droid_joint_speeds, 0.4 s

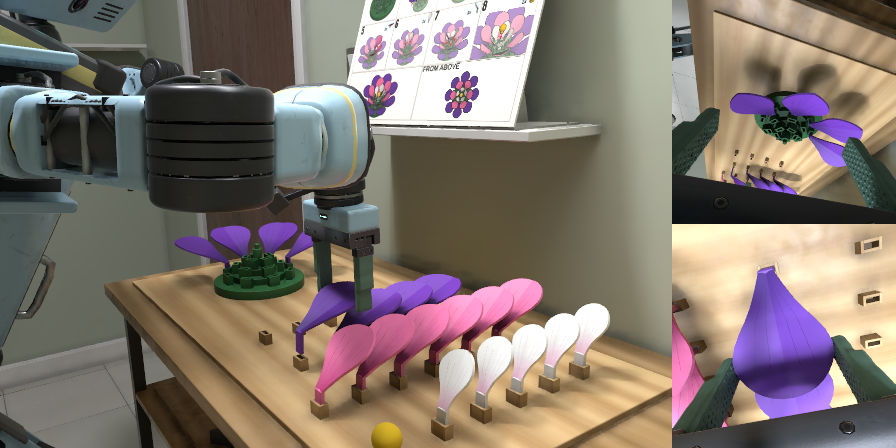R joints 112 78 -86 123 87 -87 45, 409 -373 98, 1 0 -100, -1 100 0, 82. L joints 106 64 -58 127 108 -85 -21, 401 203 225, 2 -44 -90, 100 8 -2, 110. Torso joints 378. Base. Camera 4 -1014 351, 52 83 -21, 84 -53 -4

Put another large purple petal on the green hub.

[0.14, -0.19, 0.22, 0.20, 0.23, -0.27, -0.54, 0.34, 0.00, 0.00, 0.00, 0.00, 0.00, 0.00, 0.00, 0.00, 0.000, 0.000, 0.000, 0.000]
